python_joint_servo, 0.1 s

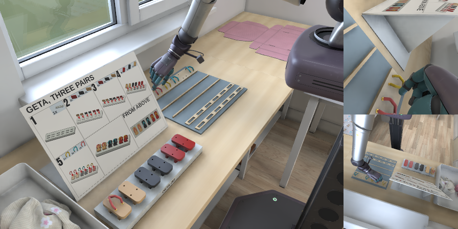R joints -1 84 -24 68 -85 -58 13, 641 -12 58, 34 -1 -94, 10 99 3, 28, tips 15 17 124, 15 77 126, 6 44 74, -10 40 66, -21 39 60. Torso joints 864. Base. Camera 58 839 703, 41 -67 -61, -85 -52 0
arm.servo_j([-0.011, 1.462, -0.415, 1.191, -1.488, -1.017, 0.230])
arm.gripper.move(0.028)
arm.move_thumb(0.015, 0.017, 0.124)
arm.move_index(0.015, 0.077, 0.126)
arm.move_middle(0.006, 0.044, 0.074)
arm.move_ring(-0.010, 0.040, 0.066)
arm.move_little(-0.021, 0.039, 0.060)
torso.move(0.864)
base.move(0.000, 0.000, 0.000)

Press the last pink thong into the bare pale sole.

arm.servo_j([-0.010, 1.470, -0.412, 1.187, -1.484, -1.014, 0.226])
arm.move_thumb(0.014, 0.018, 0.124)
arm.move_index(0.015, 0.076, 0.126)
